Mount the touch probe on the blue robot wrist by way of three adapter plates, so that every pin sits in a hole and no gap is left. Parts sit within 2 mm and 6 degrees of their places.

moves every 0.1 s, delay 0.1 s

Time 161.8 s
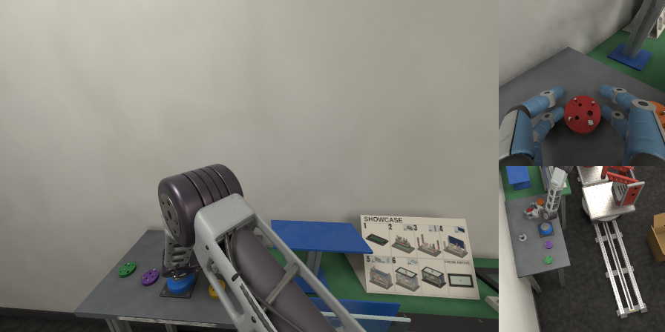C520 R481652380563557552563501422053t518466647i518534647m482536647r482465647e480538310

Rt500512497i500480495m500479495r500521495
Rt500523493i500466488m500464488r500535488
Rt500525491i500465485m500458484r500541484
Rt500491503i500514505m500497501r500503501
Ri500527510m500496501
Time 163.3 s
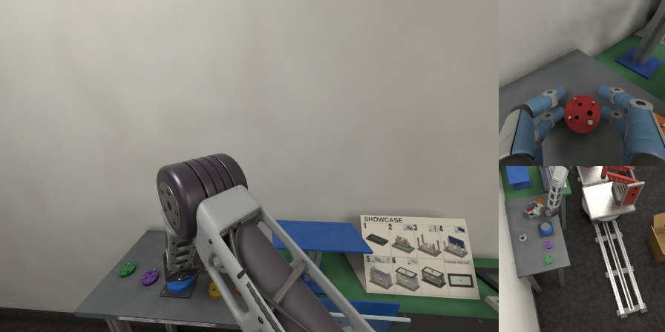C520 R480648380554558561575500433046t518469647i518531647m482535647r482465647e482533308

R497490497500483500500r500512498
R497490497500483500500m500487497r500513497
R496491497500484500500
R495492497500484500500m500486497r500514497
R495493497500484500500m500485497
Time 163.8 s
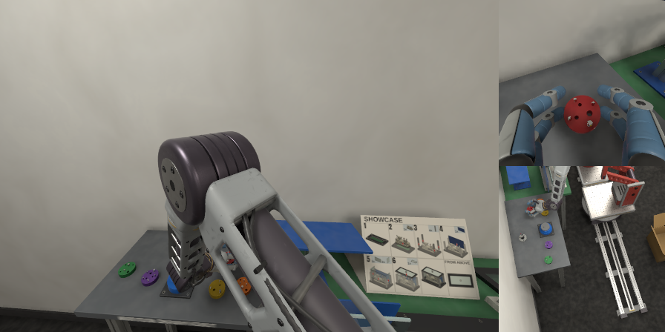C520 R478643379534557574591500458046t518469647i518531647m482534647r482466647e486523303

R496494497500487500500r500515497
R497496498500491500500m500484497r500516497
R498498499500495500500
Rm500483496r500517496
Rr500518496
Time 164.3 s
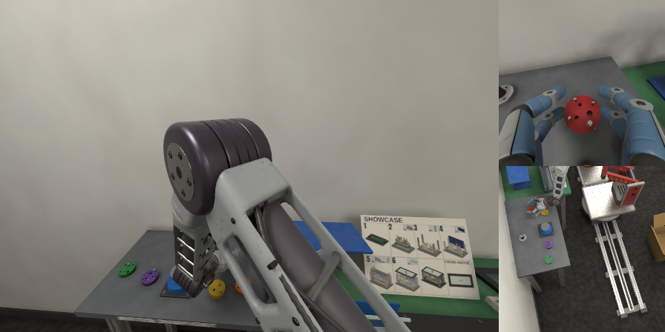C520 R476641378521558579597500474046t518469647i518531647m482534647r482466647e489518302

Rm500482496
R500500500500499500500t500498500i500502500m500484496r500517496
R500499500500496500500m500483496
R500499500500492500500
R500499499500488500500r500518496
R499499498500485500500
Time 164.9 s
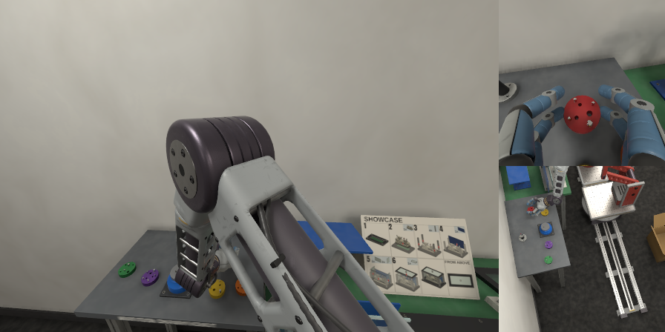C520 R476641378516557580598500480049t518467647i518533647m482534647r482466647e491517302

R497497498500482500500
R495496497500481500500m500482496
R495496496500481501500r500519496
R493495496500481501500
R493494496500481500500r500519495
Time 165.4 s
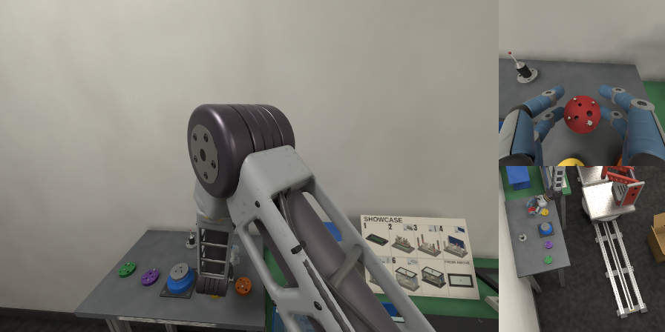C520 R473640377491557581599500511050t518467647i518533647m482534647r482466647e497514304

R492493495500480500500m500482495
R492493495500480500500m500481495r500520495
R491492495500481500500
R490492495500481500500
R490492495499480500500
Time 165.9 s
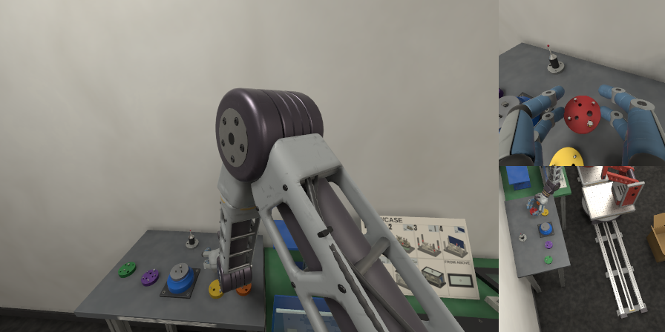C520 R468637374464557574590500543050t518467647i518533647m482534646r482466647e506510305

R491492495499480500500r500520495
R490491494500480500500m500480495
R490492494500481500500
R490492495500481500500r500521495
R490492495500480500500m500479495
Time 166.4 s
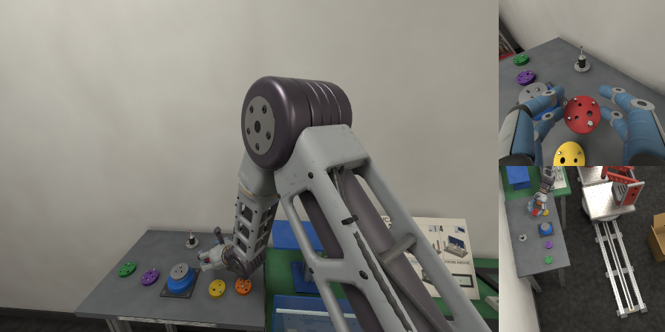C520 R462633370442558557570500571050t518467647i518533647m482534646r482466647e514507307

R490493495500480500500
R491494496500481501500
R491495496499481500500
R491495496499480500500r500522495
R491496495500480500500m500478495
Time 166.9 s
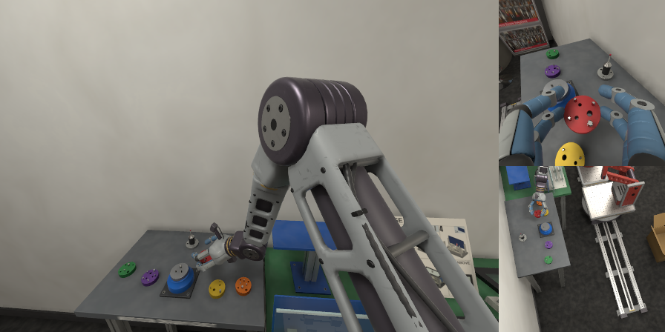C520 R457629367426558534542500591050t518467647i518533647m482534646r482466647e519507309

R493498496500480500500
R494499496500481500500
R494500497500481500500
R495501498500481500500
R497503499500481500500m500477495r500523494
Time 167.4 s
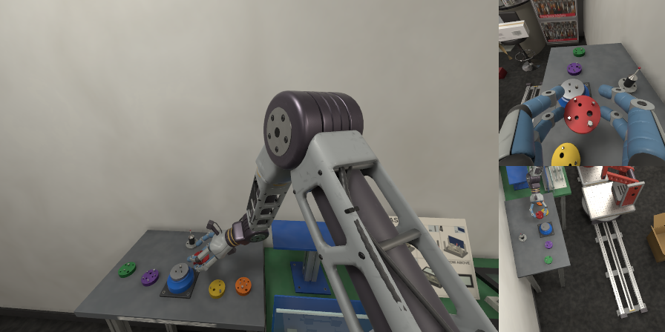C520 R453628364419558507508500600050t518467647i518533647m482534646r482466647e521510314

R498504499500483500500
R498504499500487500500
R499503500500491500500
R500501500500495500500
Rm500476494r500524494
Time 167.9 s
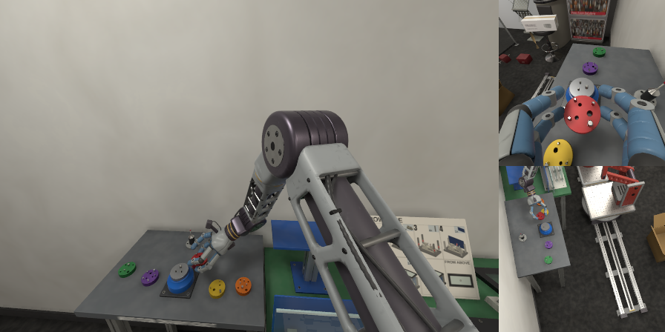C520 R452630363420558485482500598050t518467647i518533647m482534647r482466647e521517320

hold
hold
R488500498
R476500496
R467502494499500499500m500475494
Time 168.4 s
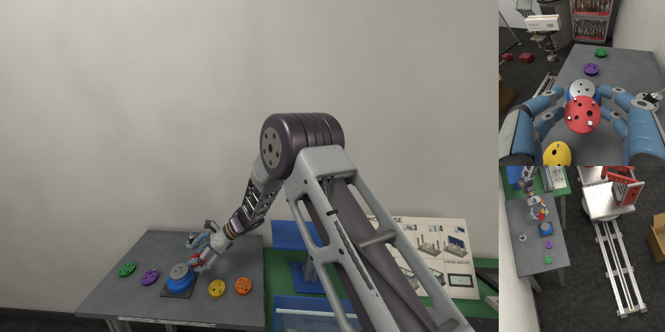C520 R449630362420558484480500598050t518467647i518533647m482534647r482466647e520517320

R467504495r500525494
R471506495
R478506496
R486506497500501500500
R492506499
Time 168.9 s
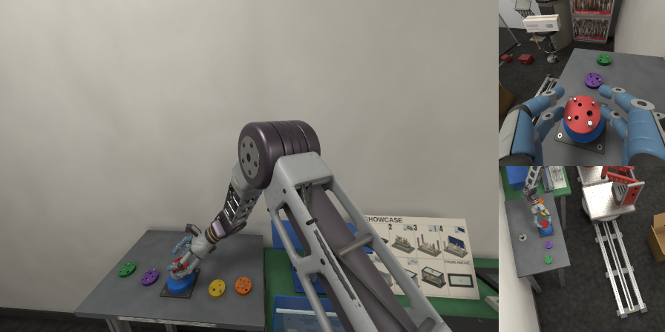C520 R434633360421559484480501598050t518467647i518533647m482534647r482466647e511520319

R497505500
R499505500m500474493r500526493
R500505500
R500506500
R500507500
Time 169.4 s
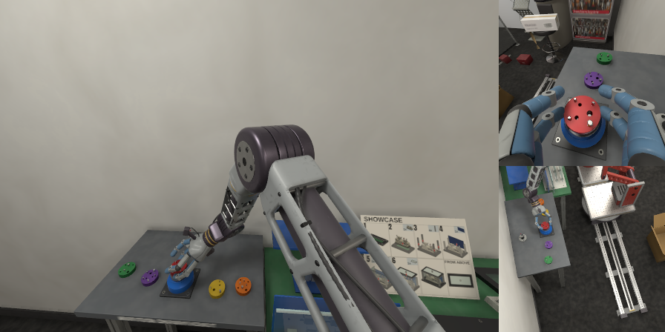C520 R433636360421559484481501598050t518467647i518533647m482534647r482466647e509522319

R500506500
hold
Rm500474493r500527493
hold
R499504499
Rm500473493
hold
R500505500
R500506500r500528492
hold
R499506499
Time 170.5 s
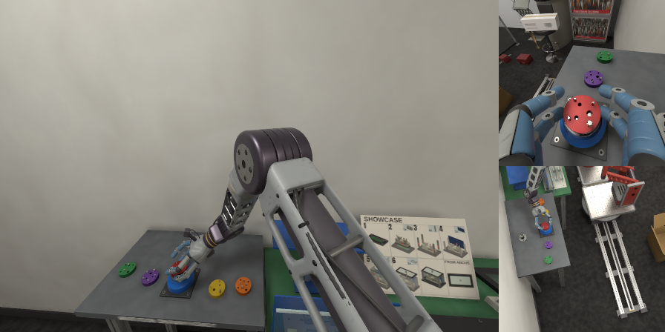C520 R433637360421559484481501598050t518467647i518533647m482533646r482466646e508524320

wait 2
Rt500496500i500504500m500476495r500525494
Rt500493500i500507500m500481496r500521495
Rt500490500i500510500m500485497r500516496
Rt500489500i500511500m500491498r500511498
Rt500491500i500509500m500494499r500507499
Rt500495500m500497500r500505500
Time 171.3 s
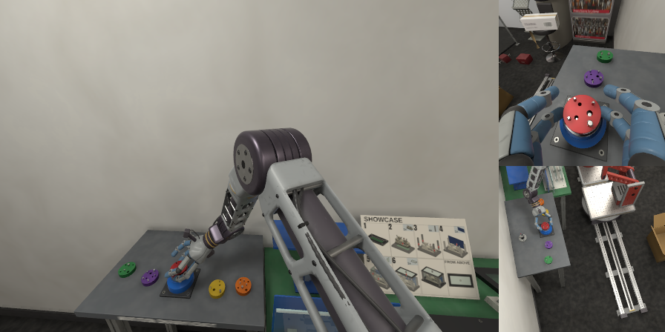C520 R433637360421559484481501598069t518457647i518542647m482534646r482466646e508524320

Rm500499500r500502500
Rm500501500r500499500
Rm500504500r500497500
R500502500m500506501r500495501
Rm500507501r500494501
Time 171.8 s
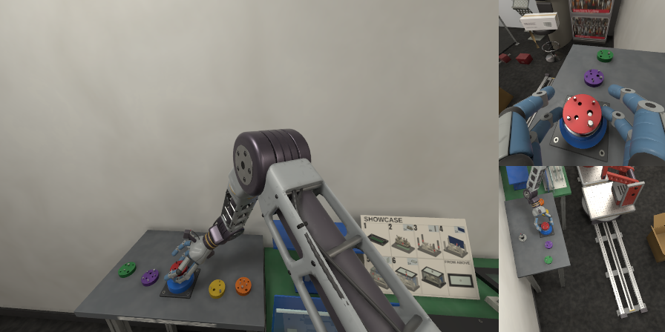C520 R433638360421559484481501598079t518452647i518547647m482538646r482463646e508524321

Rm500507500r500492500
Rm500507500r500492500
hold
Rm500503500r500496500
hold
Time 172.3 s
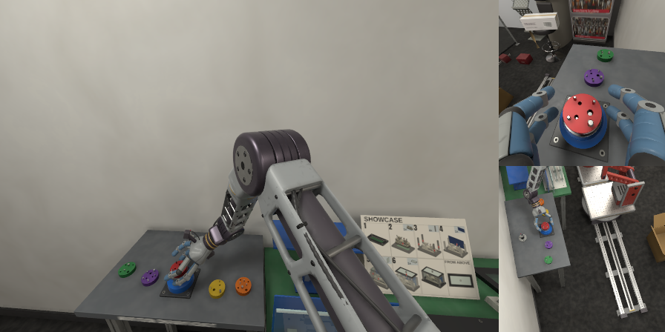C520 R433638360421559484481501598079t518452647i518547647m482547647r482453647e508524321

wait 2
R497495500500502500500
R494490500500505500500
R489489500500509501500
R486493501500513501500
R482496502500516501500
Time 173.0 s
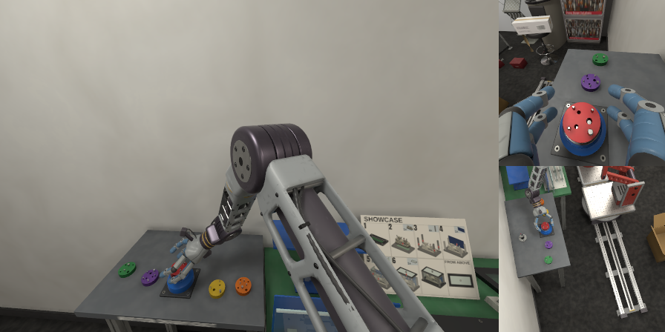C520 R430635360419558491490501600079t518452647i518547647m482548647r482452647e507522318

R479497501501518500500
R478499502501519500500
R478499501500520501500
R478501502500519501500
R478501501501519501500
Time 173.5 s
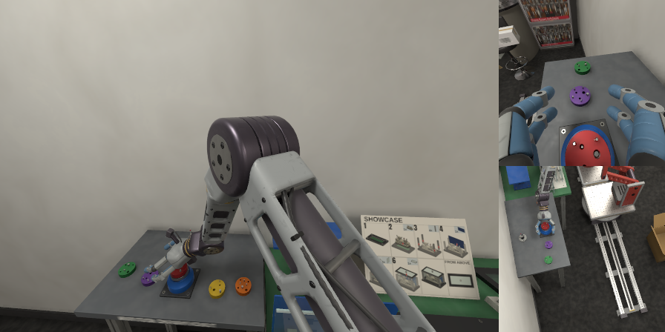C520 R419634362420558518523501597079t518452647i518547647m482548647r482452647e500518310

R479501501501518500500
R481502501500517500500
R481502501500517501500
R482502501501517501500
R482501501501516500500
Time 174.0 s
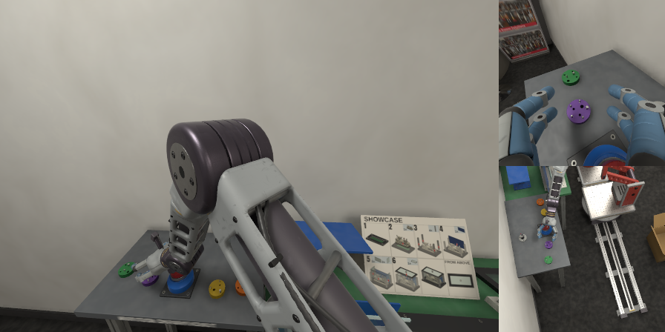C520 R409635363429557542551501586079t518452647i518547647m482548647r482452647e490519303

R483502502501515500500
R483502501500514500500
R484503501500514500500
R484502501501514501500
R484502501501514501500
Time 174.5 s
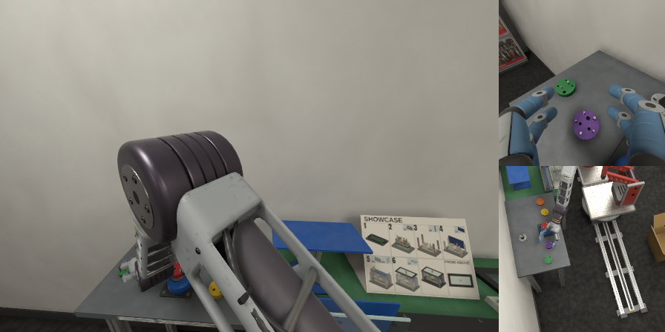C520 R400636364442557559571501570079t518452647i518547647m482548647r482452647e480522296

R484502501501514500500
R484502501500514500500
R484503501500515500500
R484503502501515500500
R482503501501515500500
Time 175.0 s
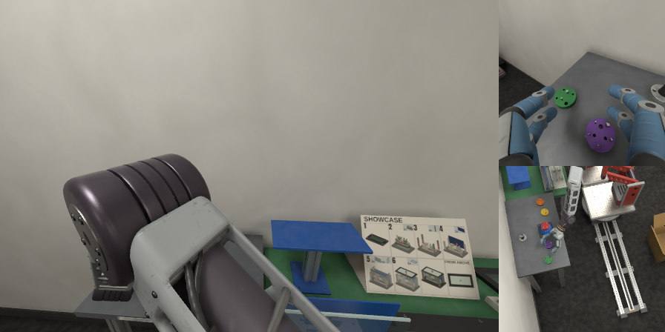C520 R392637365458556572587500550079t518452647i518547647m482548647r482452647e471528290

R481503502501516501500
R480503502500518501500
R479503501500519500500
R479503501500518500500
R480504501501516500500
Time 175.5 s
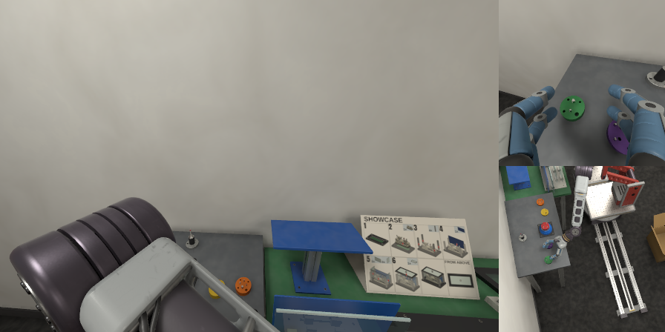C520 R383638366481555582598500522079t518452647i518547647m482548647r482452647e461541285

R485503501501513500500
R489502500500509500500
R495500500500505500500
R498500500
hold
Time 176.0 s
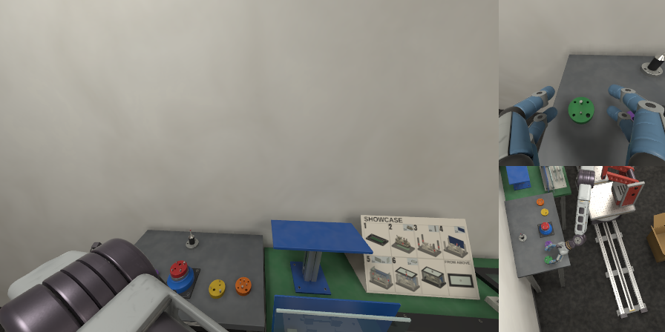C520 R377640367496555584600500505079t518452647i518547647m482548647r482452647e454555283

hold
R499508505
R498516510
R498522512
R498520510t500502500i500499500m500499500r500501500
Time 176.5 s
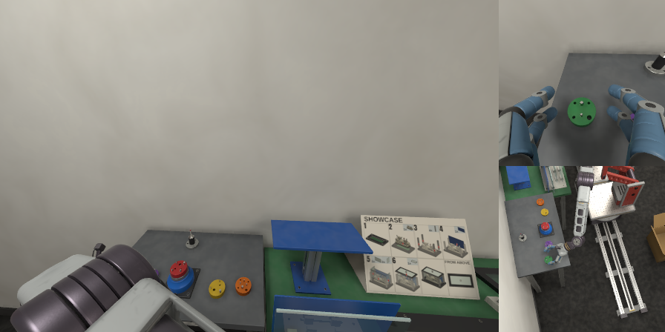C520 R377644369496554584600500505079t518452647i518547647m482548647r482452647e454559284

R499519508t500506500i500495500m500495500r500505500
R500516506t500509500i500492500m500492500r500508500
R500511504t500511500i500489500m500490500r500511500
R499507503t500510500i500488500m500489500r500511500
Rt500503499i500495499m500495499r500505499
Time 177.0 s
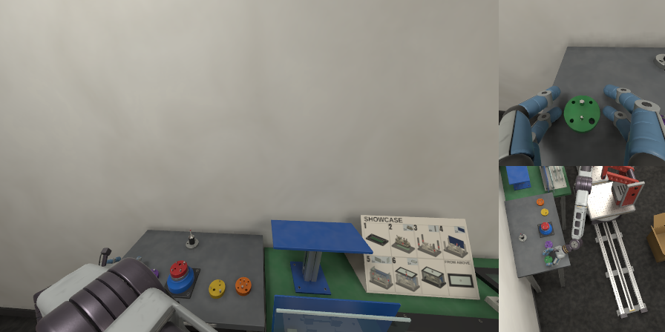C520 R376652373496554584600500505060t518463647i518539647m482539647r482461647e453568286

Rt500514497i500479496m500479496r500521496
Rt500502500i500498500m500500499r500501500
Rt500503500i500495499m500493499r500507499
Rt500496501i500506501m500496500r500504500
Ri500503501m500494501
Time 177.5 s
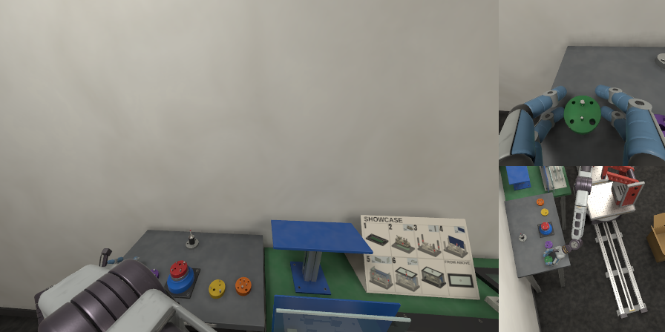C520 R376652373496554584600500505041t518470646i518527646m482535646r482466646e453569287

Rm500494500r500505500
Rm500493500r500506500
Rm500492499r500507499
Rm500491499r500508499
Rm500491499
R501498500500499500500m500490499r500509499
R501494500500497500500m500489499r500510499
R502489500500495500500m500489498
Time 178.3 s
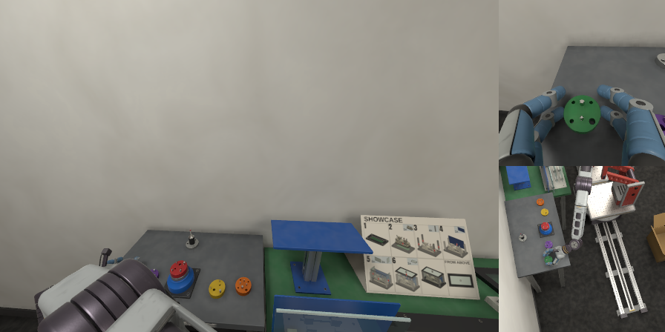C520 R376652373495554584600500505046t518469646i518531647m482535647r482465647e453569287

R503484500500493500500m500488498r500511499
R507482499500490500500r500512498
R511481498500489500500r500513498
R512484498500490500500m500487497r500514497
R510489499500492500500
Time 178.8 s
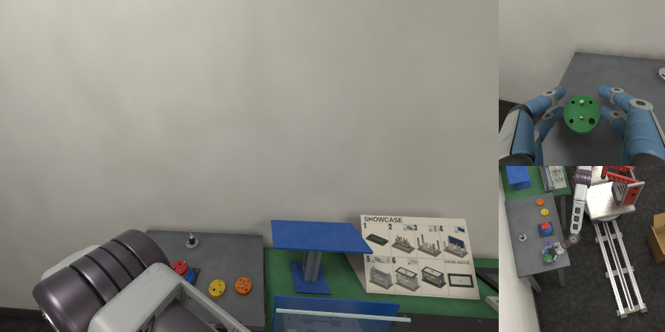C520 R379644372484554582598500520046t518469646i518531647m482534647r482465647e457553287

R506495499m500486497r500515497
Rm500485497r500515497
R500500500r500516497
Rm500484496r500516496
R500499500500499500500t500498500i500502500m500486496r500515496
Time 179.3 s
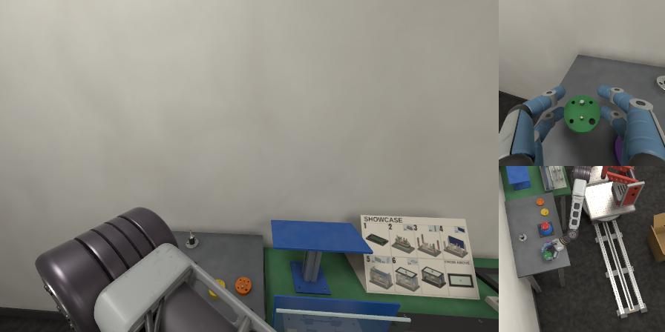C520 R381642372478554581596500527046t518469646i518531647m482534647r482466647e460547288

R502494500500496500500m500485496
R505488500500492500500
R511484499500489500500r500515497
R516484498500486500500
R521485497500485500500m500484496
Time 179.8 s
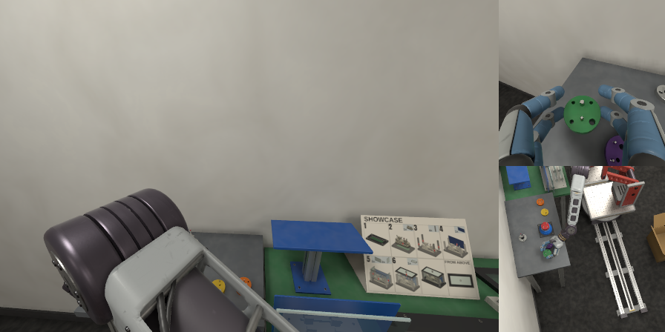C520 R384637371468554578592500538049t518467646i518532647m482534647r482466647e463540289

R525488497499486500500r500516496
R526490497499487500500
R527491497500488500500
R528491496500488500500m500483497r500517497
R529492496500488500500
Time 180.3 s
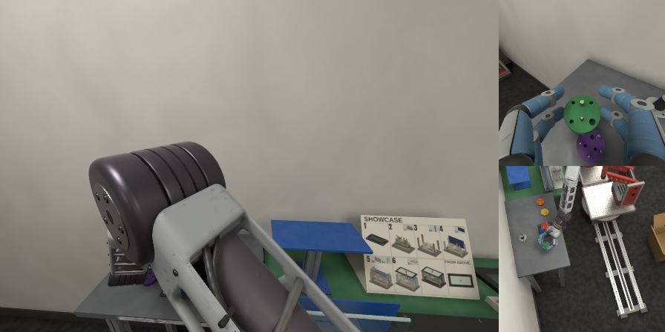C520 R396631369450554568581500559050t518467646i518532647m482534646r482466646e476525292

R530492496499489500500
R531493496500488500500m500482496
R533492496500487500500
R536493496500487499500r500518496
R538493495500487499500
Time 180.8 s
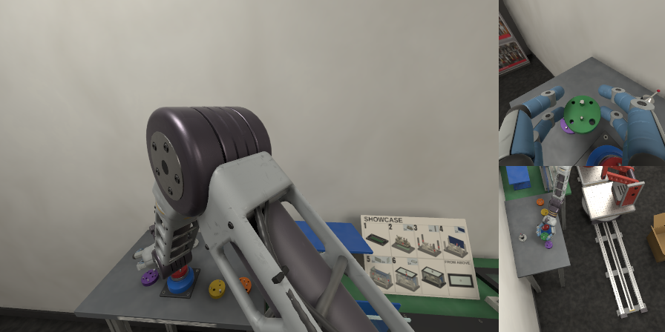C520 R412627367437554555566500575050t518467646i518532647m482534646r482466647e489515296

R539494495500486500500m500481496
R540495495499485500500
R541495494499484500500
R541496495500483500500r500519496
R540498495500482500500
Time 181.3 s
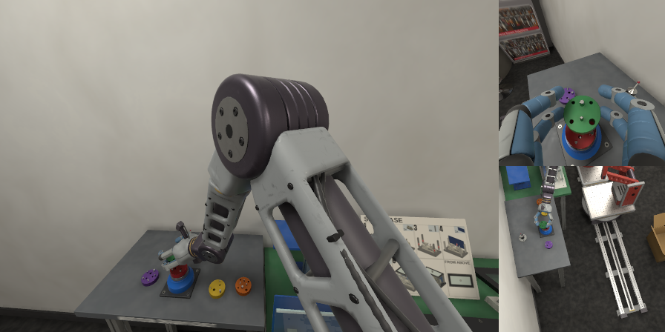C520 R433624363425555537545501589050t518467646i518532647m482534646r482466647e505507302

R538500495500481500500m500480496
R534501496500481500500
R527503498500481500500r500520496
R519505499500483500500
R510506500500486499500
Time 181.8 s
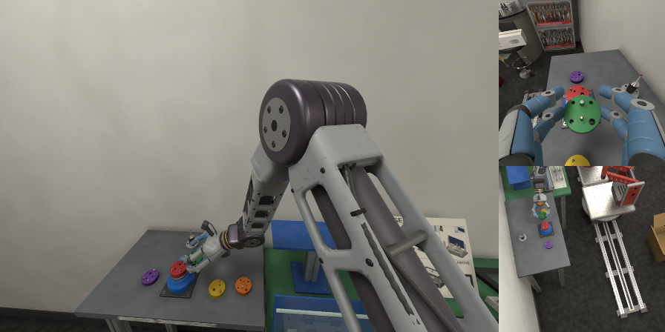C520 R450625361417555512514501599050t518467646i518532647m482534647r482466647e519507310

R504505500500490499500
R501502500500495500500m500479495
Rr500521495
hold
hold
R489500501
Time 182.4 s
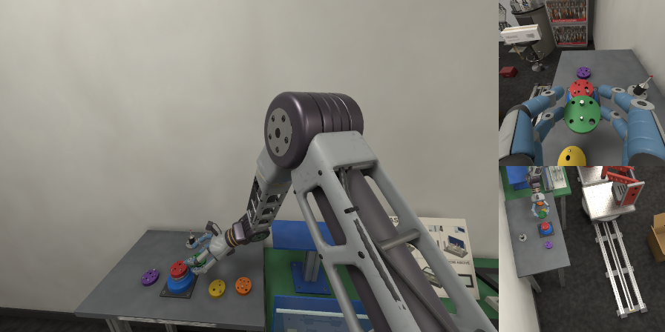C520 R452626360417555502503501600050t518467646i518532647m482534647r482466647e521510314

R477500501m500478495
R468501500501499500500r500522495
R467501499
R471503500
R478504500
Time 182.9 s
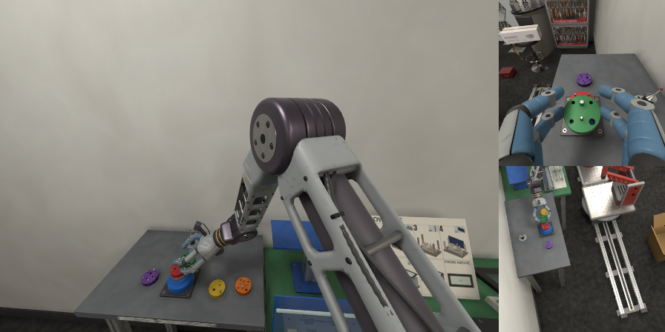C520 R440627360417555501502500600050t518467646i518532647m482534647r482466647e515512313

R486505500
R492505499
R497505501m500477495r500523495
R499505501r500523494
R500506500
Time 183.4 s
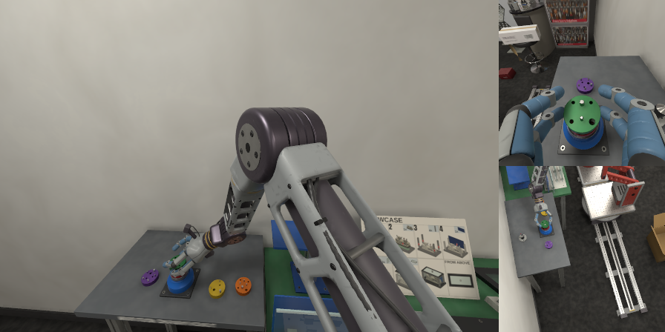C520 R433629360417555502502500600050t518467646i518532647m482534647r482466647e510515314

R500507500
R501506500m500477494
R500505500r500524494
R500503500m500476494
hold
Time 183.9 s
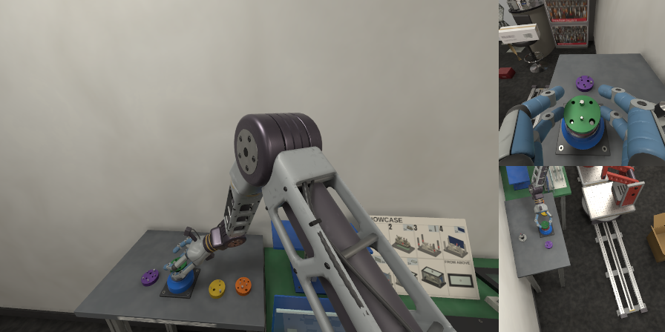C520 R433633360417555502502500600050t518467646i518532647m482534647r482466647e509517315

hold
Rt500498500i500503500m500478494r500522494
Rt500494500i500506500m500482495r500518495
Rt500491500i500509500m500487496r500513496
Rt500489501i500511500m500492498r500508498
Rt500490501i500511500m500497499r500504499
Rm500499500r500501500
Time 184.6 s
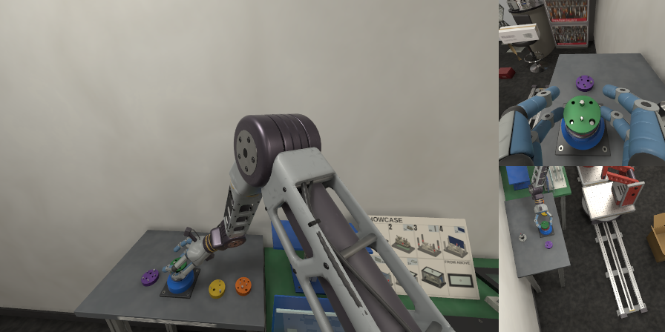C520 R433633360417555502502500600067t518458646i518541647m482534646r482466646e509517316

Rt500497500i500504500m500501500r500499500
Rm500503500r500496500
Rm500505500r500494501
Rm500508501r500492501
Rm500509501r500491501
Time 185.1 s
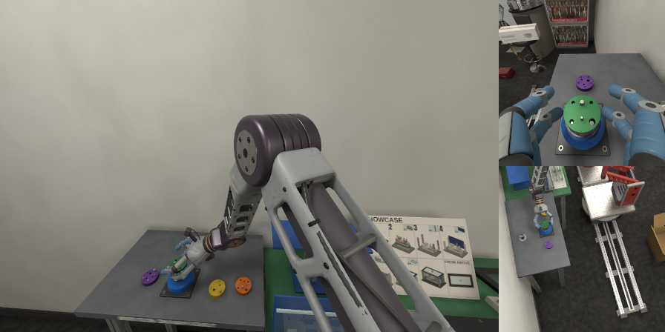C520 R433633360417555502502500600080t518452647i518548647m482539646r482461646e509518316

Rm500508500r500493500
hold
hold
hold
R500498500500503500500
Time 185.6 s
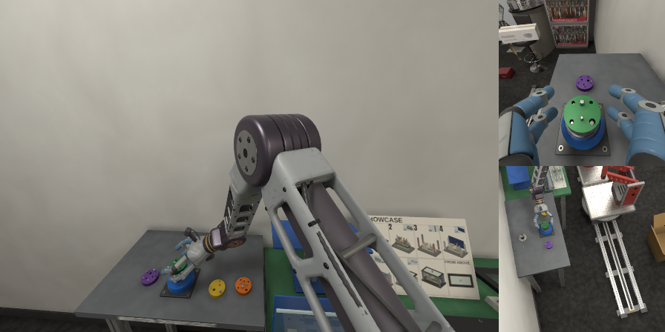C520 R433633360417555502502500600080t518452647i518548647m482548647r482453647e509518316

R501495499500506500500
R503492498500510500500
R505492498500514500500
R508492496500517500500
R512494495500519499500
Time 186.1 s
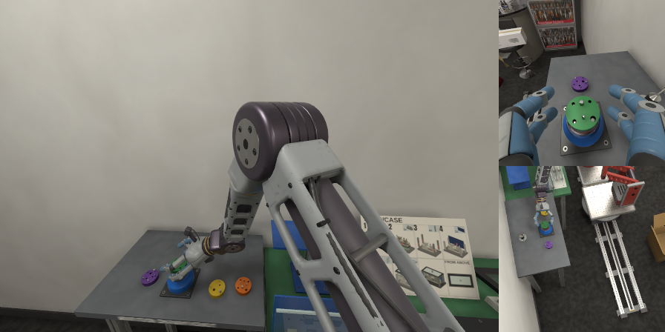C520 R435630360418555515519500598080t518452647i518548647m482548646r482453647e509513312

R517496494500520499500
R518499493500520500500
R520501493500521500500
R521503493500521499500
R523503492500520499500
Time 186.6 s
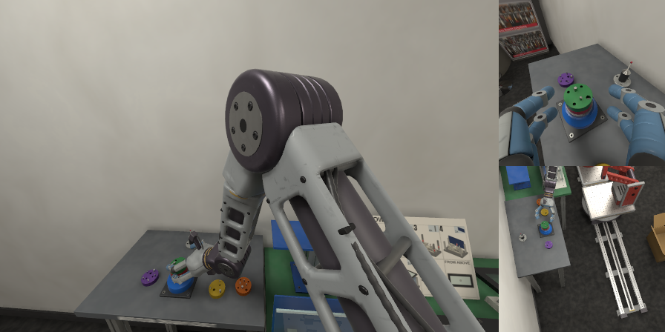C520 R444629357429556543552500586080t518452647i518548647m482548646r482452647e509506303

R523505492499520500500
R523506492500521500500
R523507492500521499500
R523508492500521499500
R522508493500520500500
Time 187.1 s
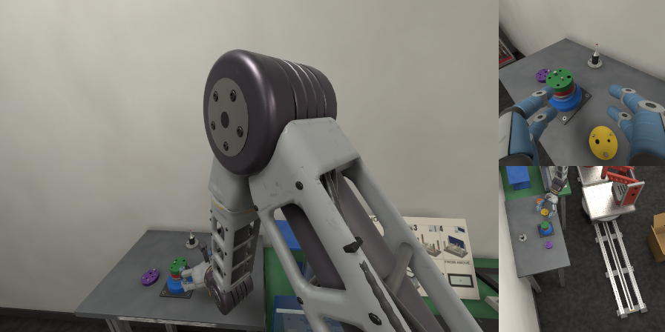C520 R457632354449557565579500562080t518452647i518548647m482548646r482452647e504504297

R520509494500520500500
R518509494500521500500
R515509494499521499500
R513509495499520499500
R510509497500519500500
